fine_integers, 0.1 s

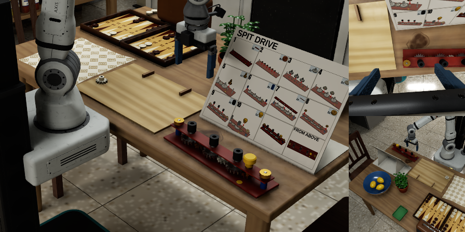R 330 -275 216, 0 0 -100, 0 -100 0, 110. Base. Camera -783 -1266 920, 63 60 -50, 70 -71 3
33009,-27476,21559,-31409,-13,-9,11000,0,0,0

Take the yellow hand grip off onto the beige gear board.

32532,-29001,21144,-31352,1905,-10,7000,-12,0,0
